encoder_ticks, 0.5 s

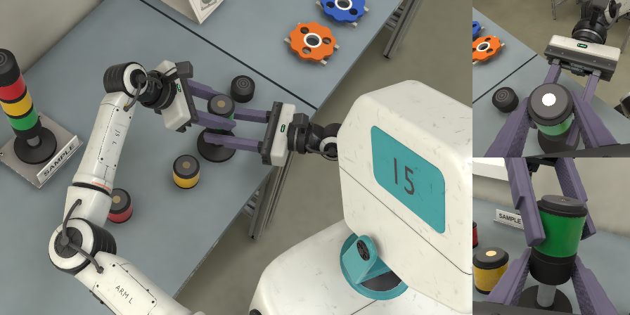R joints 7 20 -24 111 -129 34 -28, 533 -16 85, 67 71 -21, 73 -69 0, 55. L joints 73 22 -66 69 -70 76 -62, 524 -31 141, -16 -71 -68, -97 22 0, 55. Torso joints 389. Base. Camera -37 349 1249, 37 -28 -89, -49 -87 7
2133,2280,1771,3310,586,2436,1733,55,2877,2293,1295,2832,1248,2916,1341,55,389,0,0,2048

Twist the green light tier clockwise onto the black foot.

2141,2295,1764,3304,618,2429,1714,43,2879,2283,1296,2815,1253,2930,1321,90,389,0,0,2048
